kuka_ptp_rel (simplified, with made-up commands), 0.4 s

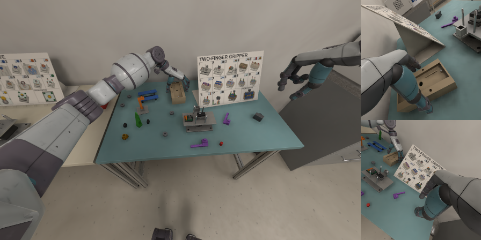R joints 125 77 -86 125 85 -66 25, 614 -297 300, 0 0 -100, 90 43 0, 16, tips 21 33 154, 23 84 155, 9 54 93. L joints 88 33 -55 68 88 -71 -47, 872 162 53, 0 0 -100, -33 94 0, 114, tips 21 9 153, 30 -125 155, 6 -125 154. Torso joints 459. Base. Head 11 51. Camera 202 14 561, 62 12 -77, 18 -98 0

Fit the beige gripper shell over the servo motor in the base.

R: GRIP(15.7)
L: GRIP(104.1)
L: SET_thumb({thumb_x -0.1, thumb_y -6.0, thumb_z 0.0})
L: SET_index({index_x 0.1, index_y 4.9, index_z 0.0})
L: SET_middle({middle_x -0.1, middle_y 4.7, middle_z 0.1})
